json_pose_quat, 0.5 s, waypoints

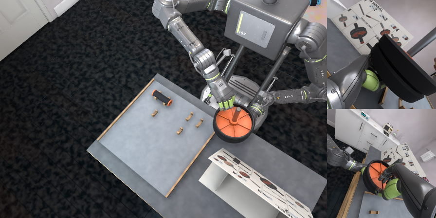R 438 80 200, 0 12 -99, 25 96 11, 23, tips 15 27 125, 21 66 126, 4 66 125, -13 66 122, -27 69 109. L 473 156 68, 75 -63 -17, -65 -76 -3, 25, tips 15 -25 124, 21 -65 125, 4 -66 125, -13 -65 121, -28 -63 109. Base. Camera 941 250 1156, -30 -34 -89, -62 78 -8
{"right": {"position": [0.438, 0.080, 0.200], "rotation": [0.010, -0.127, -0.990, -0.059], "gripper": 0.023, "thumb": [0.015, 0.027, 0.125], "index": [0.021, 0.066, 0.126], "middle": [0.004, 0.066, 0.125], "ring": [-0.013, 0.066, 0.122], "little": [-0.027, 0.069, 0.109]}, "left": {"position": [0.473, 0.156, 0.068], "rotation": [0.212, 0.714, -0.273, 0.609], "gripper": 0.025, "thumb": [0.015, -0.025, 0.124], "index": [0.021, -0.065, 0.125], "middle": [0.004, -0.066, 0.125], "ring": [-0.013, -0.065, 0.121], "little": [-0.028, -0.063, 0.109]}, "base": [0.000, 0.000, 0.000]}

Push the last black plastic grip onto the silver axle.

{"right": {"position": [0.470, -0.051, 0.195], "rotation": [-0.026, -0.409, -0.911, -0.050], "gripper": 0.057, "thumb": [0.015, 0.010, 0.125], "index": [0.021, 0.083, 0.126], "middle": [0.004, 0.083, 0.125], "ring": [-0.013, 0.083, 0.122], "little": [-0.027, 0.086, 0.109]}, "left": {"position": [0.473, 0.156, 0.069], "rotation": [0.211, 0.715, -0.273, 0.609], "gripper": 0.011, "thumb": [0.019, -0.059, 0.112], "index": [0.020, -0.046, 0.118], "middle": [0.004, -0.055, 0.121], "ring": [-0.012, -0.061, 0.120]}}
